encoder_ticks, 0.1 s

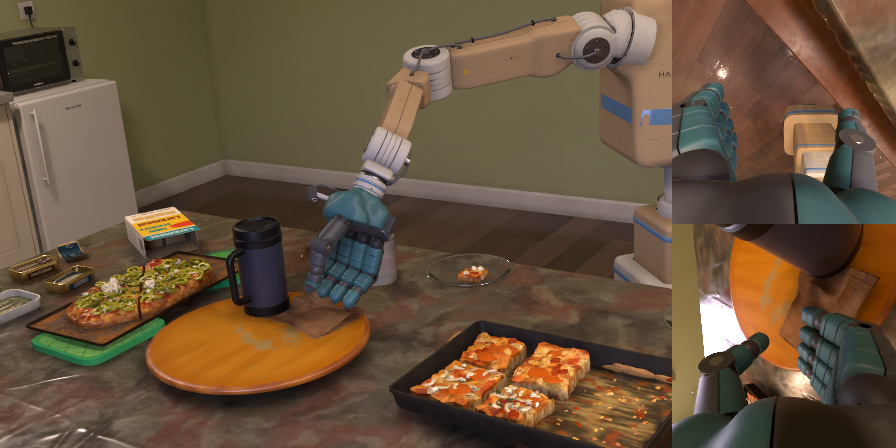R joints -13 86 72 -121 44 34, 405 -893 114, 35 -55 -76, -66 43 -61, 44, tips 0 -36 181, 43 34 184, 14 34 184, -14 34 184, -43 34 184. L joints 54 16 65 18 -116 100, 652 241 94, -2 0 -100, 0 -100 0, 156, tips 0 97 180, 43 -93 183, 14 -93 183, -14 -93 183, -43 -93 183. Torso joints 440. Camera 1952 -1021 728, -95 10 -31, 13 99 -9
1899,3027,2871,670,2553,2431,44,0,-36,181,43,34,184,14,34,184,-14,34,184,-43,34,184,2664,2230,2785,2258,730,3183,156,0,97,180,43,-93,183,14,-93,183,-14,-93,183,-43,-93,183,440

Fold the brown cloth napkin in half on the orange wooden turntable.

1876,3051,2893,685,2565,2407,51,0,-42,181,43,39,184,14,39,184,-14,39,184,-43,39,184,2664,2230,2785,2257,730,3183,156,0,97,180,43,-93,183,14,-93,183,-14,-93,183,-43,-93,183,440
